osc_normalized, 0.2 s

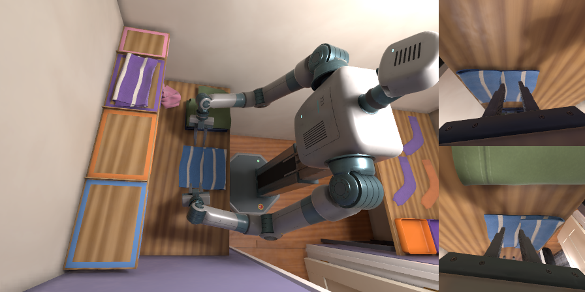R 501 -95 72, -1 58 -81, -99 9 8, 37. L 509 151 70, -1 -58 -82, 99 10 -9, 37. Base. Camera 577 339 1202, -16 -35 -92, -98 -1 17

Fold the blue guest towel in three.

[0.128, 0.035, -0.007, -0.075, -0.030, 0.052, 0.42, 0.128, -0.035, -0.007, 0.065, -0.034, -0.052, 0.42, 0.000, 0.000, 0.000]
